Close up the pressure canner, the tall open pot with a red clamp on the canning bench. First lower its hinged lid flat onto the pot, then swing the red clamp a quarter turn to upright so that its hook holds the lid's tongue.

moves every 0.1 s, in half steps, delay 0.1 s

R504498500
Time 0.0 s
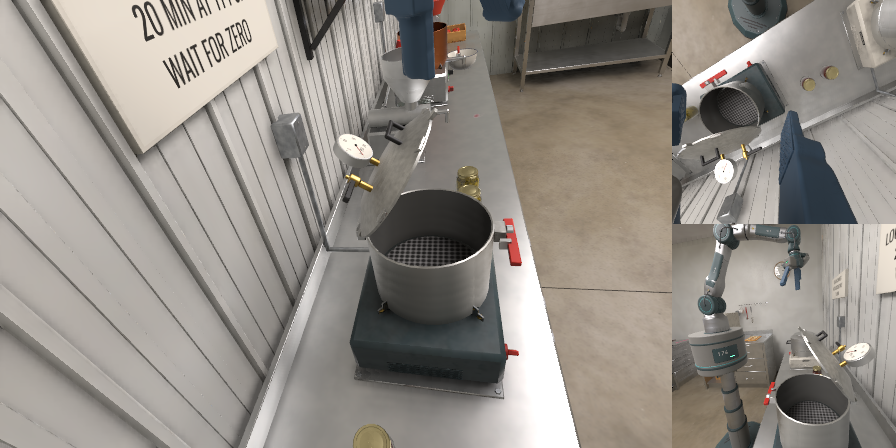C537 R516527336500600500415499448090e606445312

R504500512500496500500
R505504530500488500500
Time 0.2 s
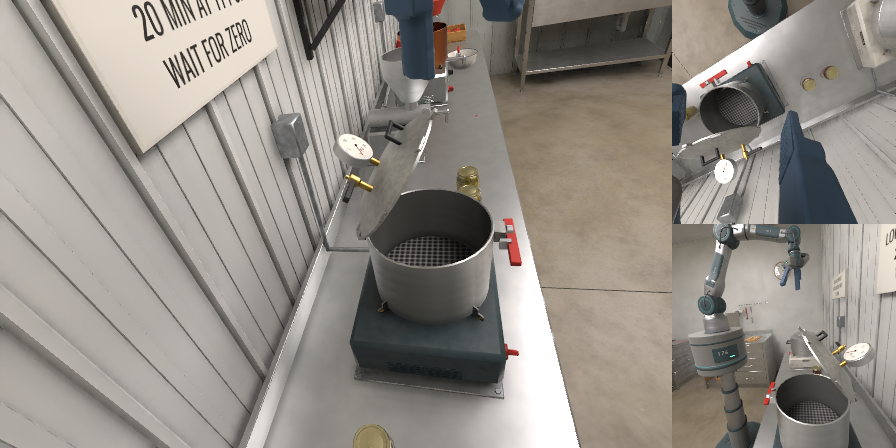C537 R516527337500600500415500447090e606445312

R503510556500474500500
R501516580500460500500
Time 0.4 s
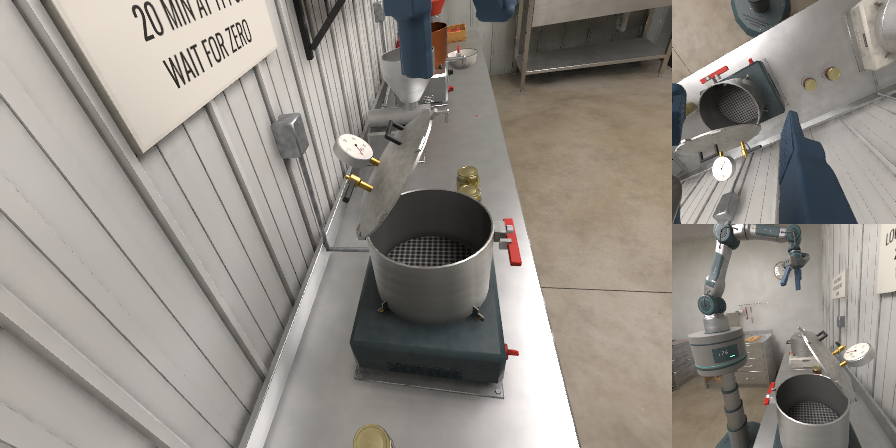C537 R516528340500600500418500443090e606445313

R502522596500448500500
R502524602500438500493
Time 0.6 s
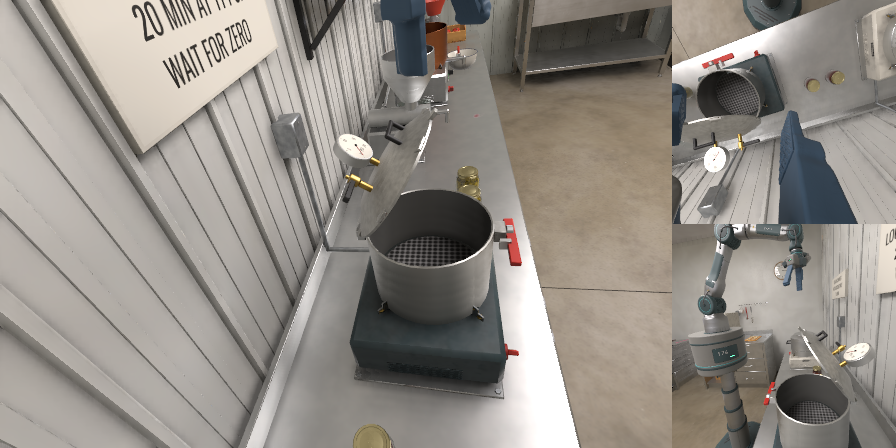C537 R515530350500600500428500430090e604447316

R502524598500434500500
R502522592500432500491
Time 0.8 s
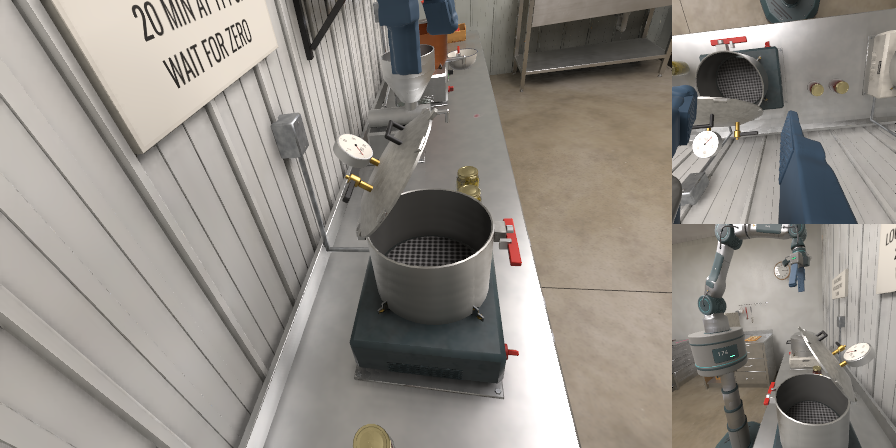C537 R515533360500600499446499416083e601449321

R504522586502430502500
R504522582502430502492
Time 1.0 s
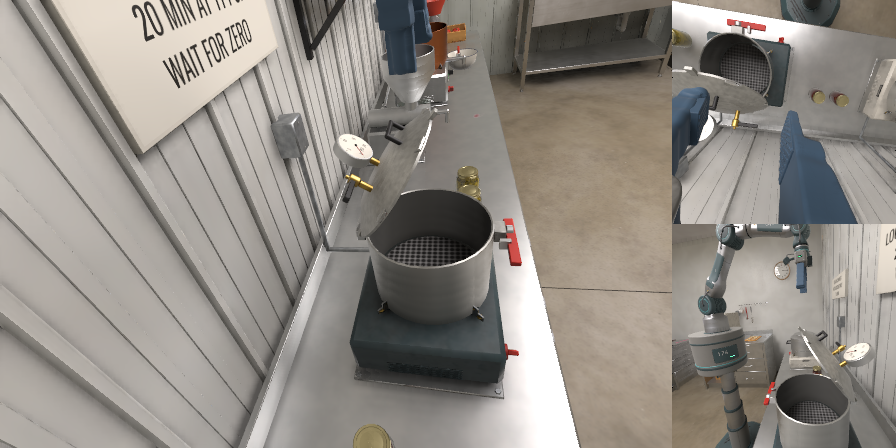C537 R515536370500600499468499405074e598452326

R503524578502430502500
R501526574500432500491
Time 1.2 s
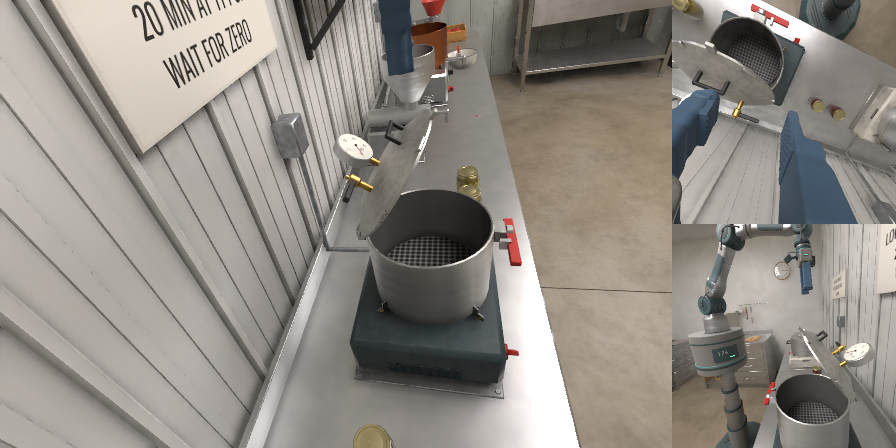C537 R515538378500600499493499400066e597455330

R501526572500432500500
R501526570502430500491
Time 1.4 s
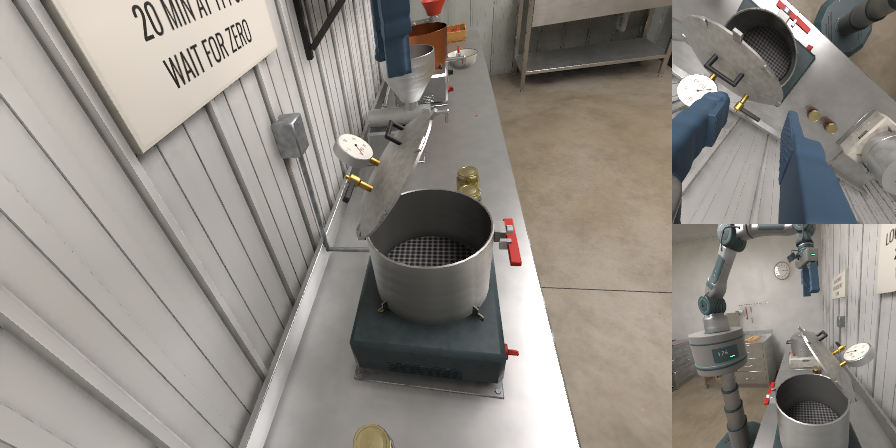C537 R515541386500600499517499402057e594459335

R503526568502430502500
R503528564502432502490
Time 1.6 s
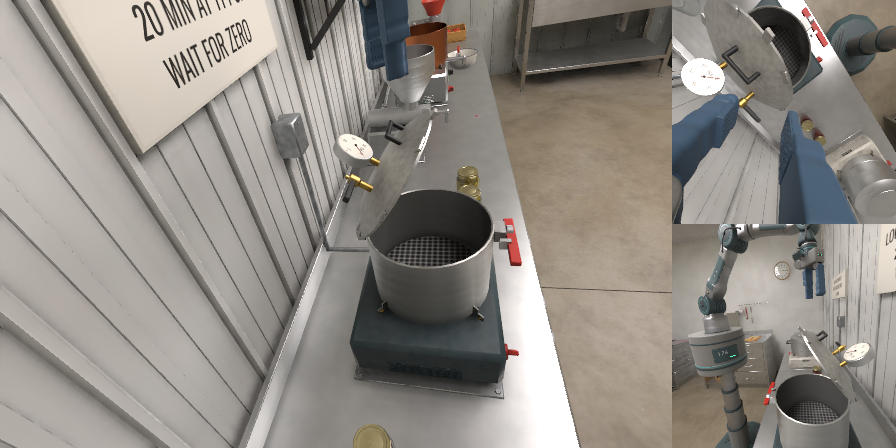C537 R515544394500600499542499409048e592462339

R503532562500432500500
R503536560500430500491
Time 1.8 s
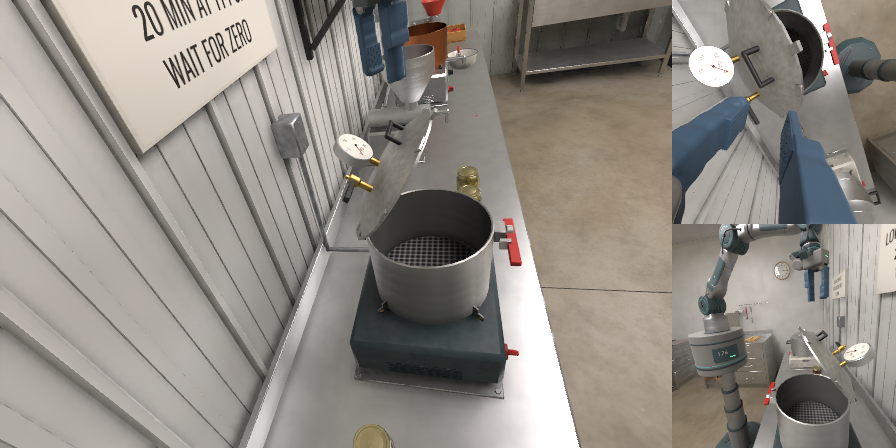C537 R515548400500600500562500422039e591466343

R503540558500430502500
R503542554502434502500
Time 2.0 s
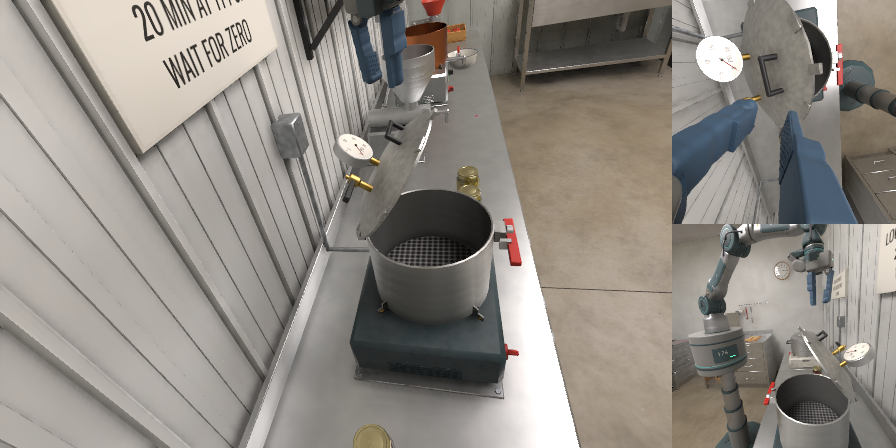C537 R514552407500600499580499440030e589471348

R505546546502442500500
R503550536502456500500
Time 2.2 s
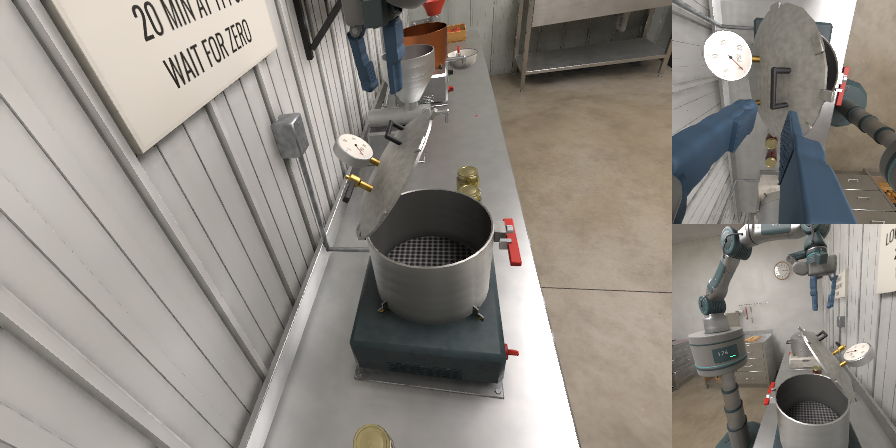C537 R515557412500600500592500460030e588475351

R502548524500472502500
R502538512
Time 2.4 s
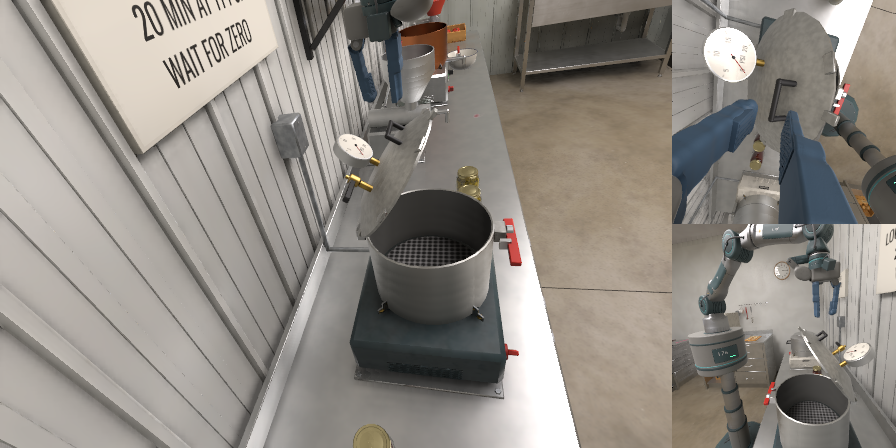C537 R514562416500600500596499473030e586479354

R504522504
hold
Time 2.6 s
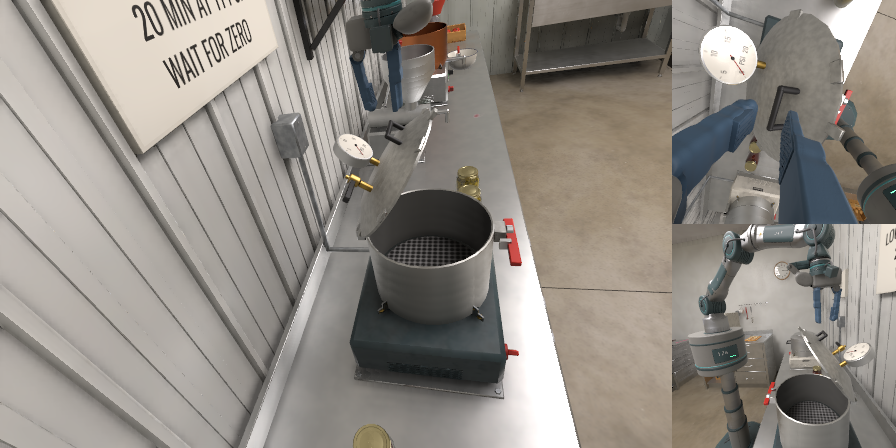C537 R514566417500600499597500476030e585481356

hold
hold
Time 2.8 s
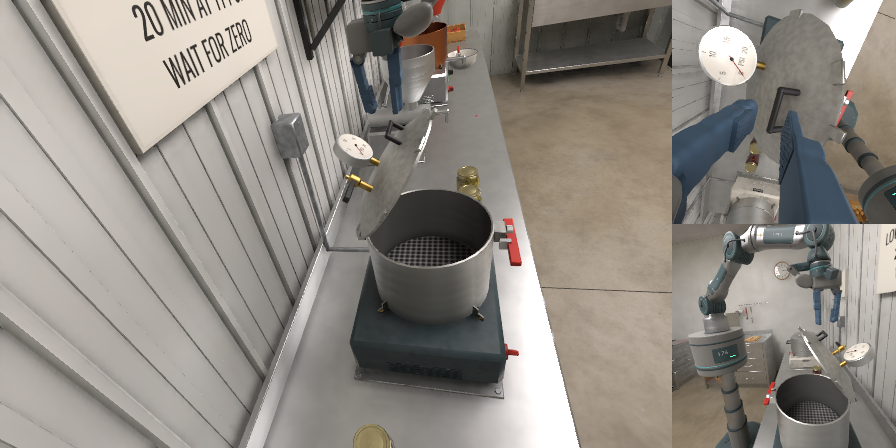C537 R514567417500600500597500476030e585482356

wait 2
R508496498
hold
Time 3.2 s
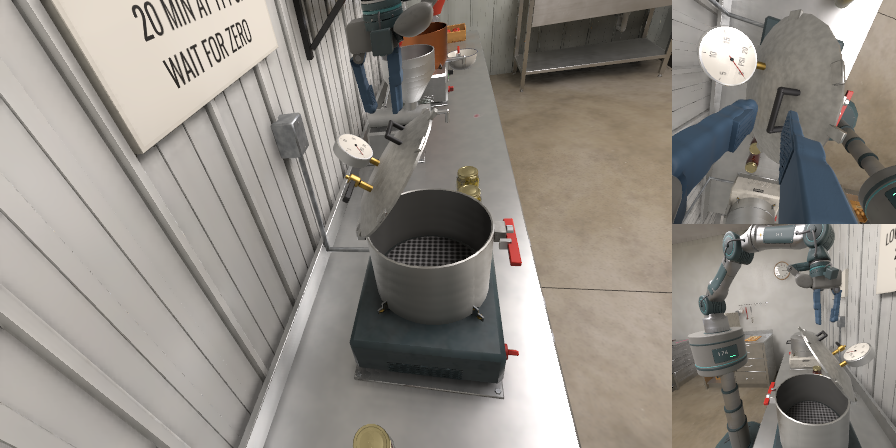C537 R514567417500600500597500476030e585482356

R508494498
hold
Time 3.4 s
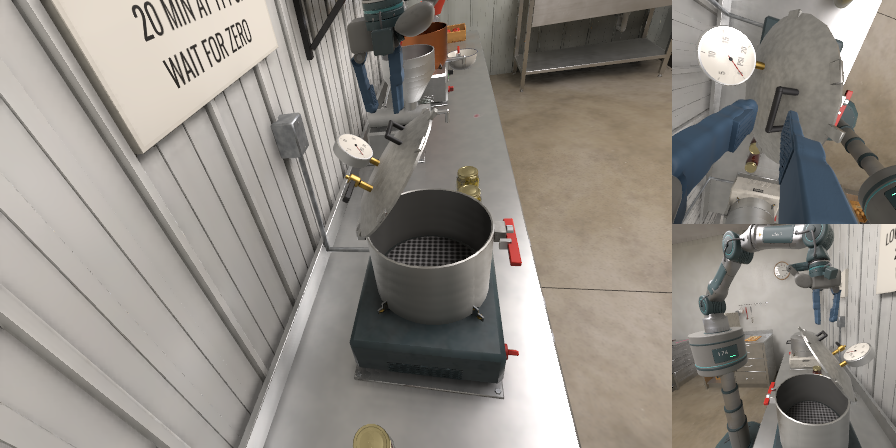C537 R515566417500600500597500476030e586481356

hold
R502516496
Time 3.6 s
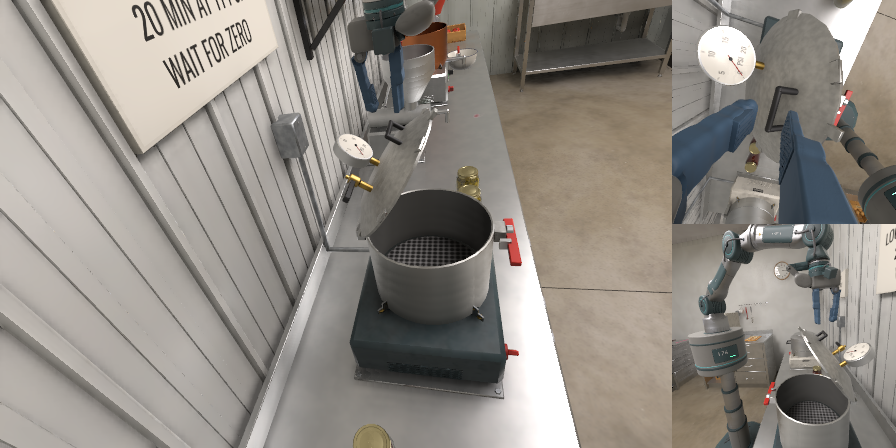C537 R515566417500600500597500476030e586481356

R500534492
R498546492
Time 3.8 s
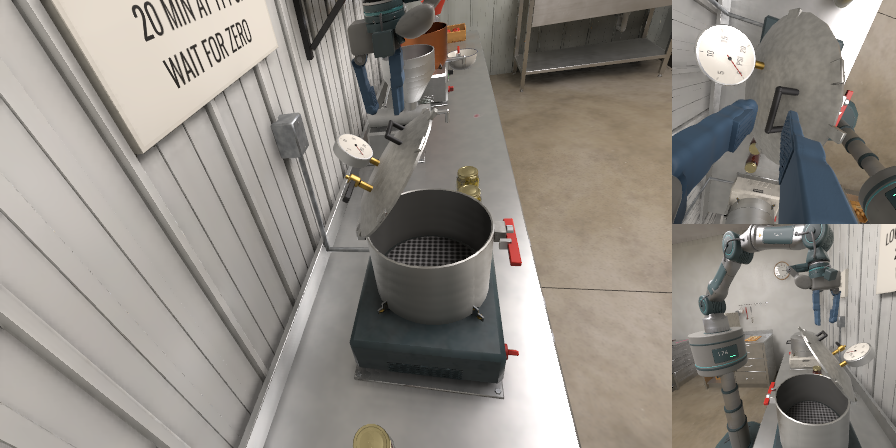C537 R515569417500600500597500476030e586481356

R496542494
R498542496
